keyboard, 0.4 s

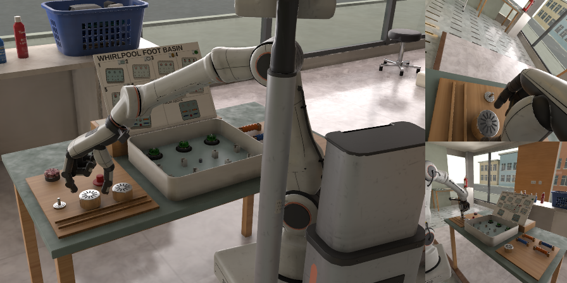R -339 698 1191, -4 100 1, -100 -4 0, 42, tips 22 21 177, 22 108 178, 9 62 105, -14 57 93, -30 55 84. Base. Camera 754, 1 42 91, 100 -2 0

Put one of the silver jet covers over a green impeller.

> f4 s1 z3 thumb 0 1 0 index 0 2 0 ring 0 -1 1
